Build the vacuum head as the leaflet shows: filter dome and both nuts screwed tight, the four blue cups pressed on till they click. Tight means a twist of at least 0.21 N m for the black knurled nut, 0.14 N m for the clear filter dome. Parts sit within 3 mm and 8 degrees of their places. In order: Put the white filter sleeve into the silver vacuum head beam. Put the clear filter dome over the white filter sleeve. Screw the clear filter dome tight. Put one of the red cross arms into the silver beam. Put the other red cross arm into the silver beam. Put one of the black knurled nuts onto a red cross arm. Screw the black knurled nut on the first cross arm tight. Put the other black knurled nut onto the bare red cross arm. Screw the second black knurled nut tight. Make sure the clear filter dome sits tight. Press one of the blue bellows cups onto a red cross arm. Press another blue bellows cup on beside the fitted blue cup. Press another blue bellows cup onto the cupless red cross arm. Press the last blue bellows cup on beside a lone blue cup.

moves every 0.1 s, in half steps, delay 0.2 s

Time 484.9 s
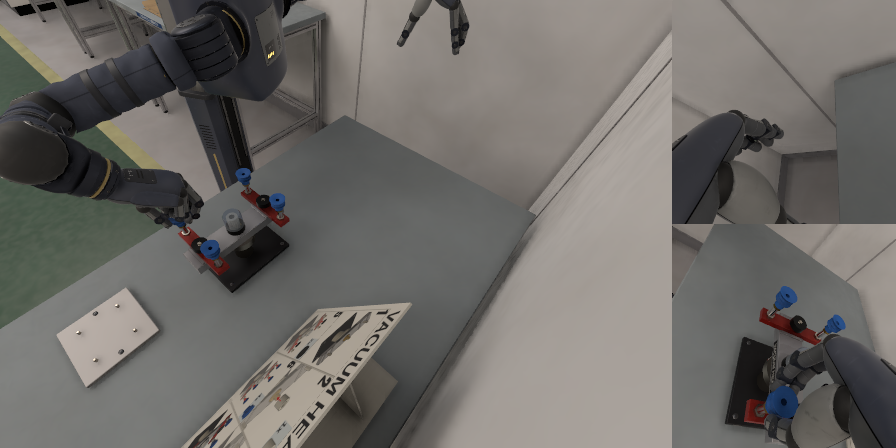C552 R433609338500600500586500550019t514529624i523563625m506562625r489543556l478542550e366587378 L553569428500600500403500523096t515512623i521394624m504394625r487393622l472396602e535540513

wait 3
Rt502515496i499493498m500494498
Rt499500500i500499500m500499500
Rt500498500i500502500m500501500
R500498502t500498500i500503500m500503500
Rt500497500i500504500m500504500
Rt501494500i500508500m500508500r500499502l500499501
Rt501489500i500511500m500512500r500498506l501498505
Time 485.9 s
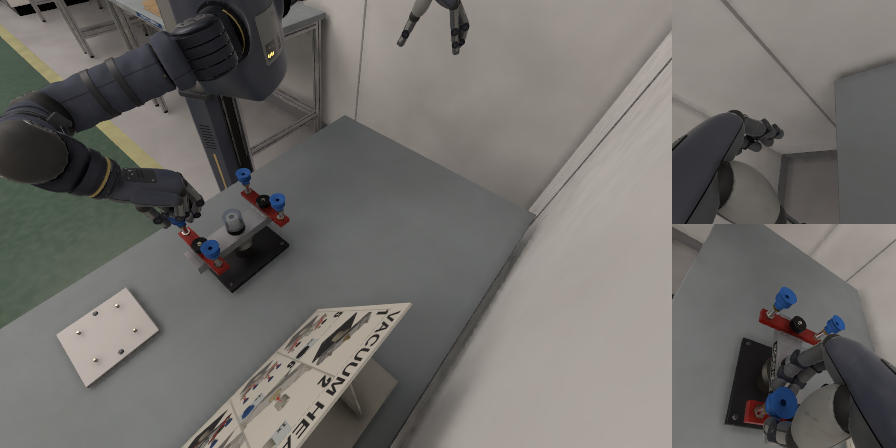C552 R433609338500600500586500550026t514525624i523566626m506565625r489543556l478542550e366587378 L553569429500600500403500523096t515512623i521394624m504394625r487393622l472396602e535540513

Rt501492500r500499504l500498504
Rm501506500r501497504l501498506
Ri500502500r500499505
Rl501500504
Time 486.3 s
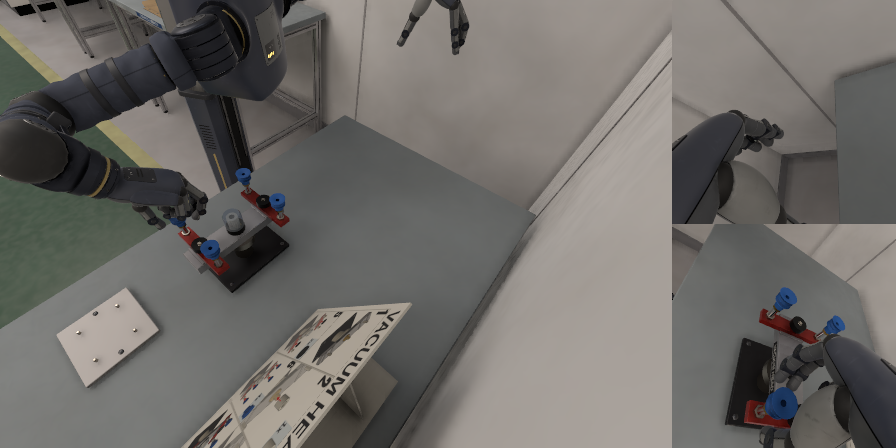C552 R433609338500600500586500550046t515516625i523577626m506577625r490541561l478540555e366587378 L553569429500600500403500523096t515512623i521394624m504394625r487393622l472396602e536540513

Rl500500502
Rr500500502
Rr500500501l500500501
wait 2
R500492500
